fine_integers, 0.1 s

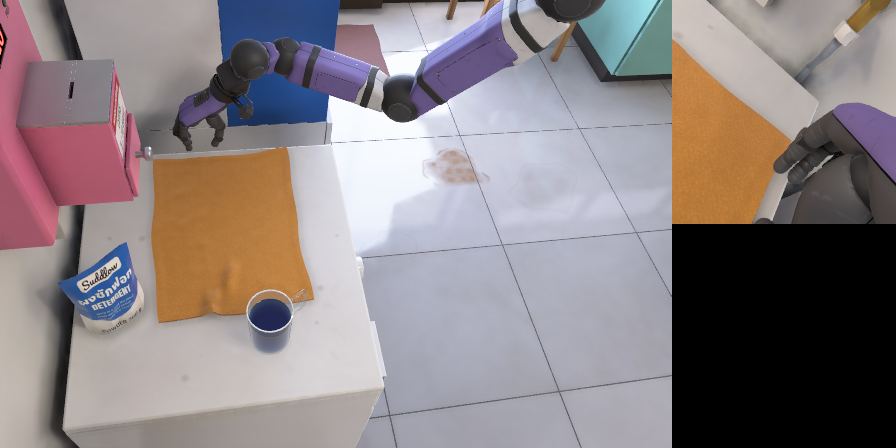R 614 -119 61, -1 1 -100, 100 6 -1, 40, tips 15 20 122, 21 75 123, 4 75 123, -12 75 120, -27 77 107. Base. Camera 523 768 1009, -15 -56 -81, -99 13 9
61356,-11925,6139,-21402,-22839,42,3953,1496,2008,12164,2122,7463,12273,422,7461,12250,-1241,7548,11963,-2710,7686,10717,0,0,0

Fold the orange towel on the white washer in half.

66056,-11363,6407,-21438,-22870,32,3922,1503,2000,12165,2119,7469,12272,426,7431,12224,-1238,7596,11961,-2701,7618,10737,0,8,0
